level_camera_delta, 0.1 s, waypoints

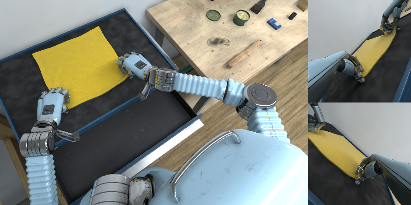R -49 731 454, -9 99 9, -69 -12 72, 19, tips 16 71 127, 25 107 127, 6 107 127, -11 107 122, -28 110 106. L -281 730 294, -2 99 12, 14 12 -98, 22, tips 16 -69 127, 25 -107 127, 6 -107 127, -11 -107 122, -27 -110 106. Camera 1709, 8 91 40, 100 -9 0

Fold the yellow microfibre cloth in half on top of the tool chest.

R498504504500500500492t500502499i500494500m500494500r500494500l500493500 L498504504499501500489t500495498i500506500m500506500r500506500l500506500
